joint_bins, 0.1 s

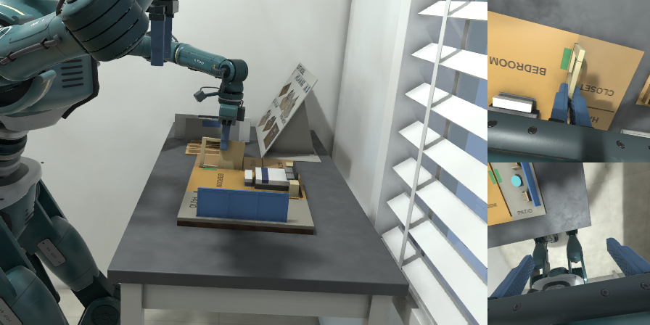R joints 110 41 -65 116 -57 115 -95, 316 -156 379, 0 0 -100, 0 -100 0, 110. L joints 79 59 -87 102 -94 88 41, 441 293 90, -7 1 -100, 4 100 0, 5. Torso joints 384. Base. Camera 426 -1091 487, 5 95 -31, 100 -3 7

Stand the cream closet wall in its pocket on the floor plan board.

128 128 128 128 128 128 128 255 127 131 128 133 124 124 130 0 128 128 128 128
